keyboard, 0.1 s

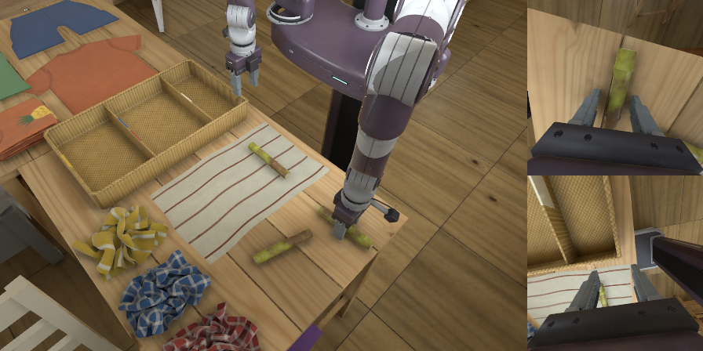R -58 687 866, 0 100 0, 73 0 69, 55. L 209 815 459, 0 100 0, -69 0 -72, 54. Base. Camera 831, 0 79 61, 100 1 0

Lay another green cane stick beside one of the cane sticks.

L> x5
